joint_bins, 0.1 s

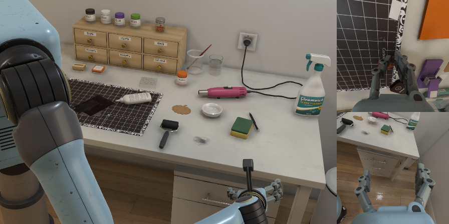R joints 5 32 89 82 -50 101, 546 -312 142, 67 58 -46, 73 -62 29, 104. L joints -18 64 81 62 -72 40, 263 638 33, -9 8 -99, -73 68 12, 9. Torso joints 494. Camera -101 -858 906, 46 70 -55, 85 -52 4

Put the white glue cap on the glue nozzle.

128 128 128 128 128 128 255 130 126 129 125 126 126 16 128
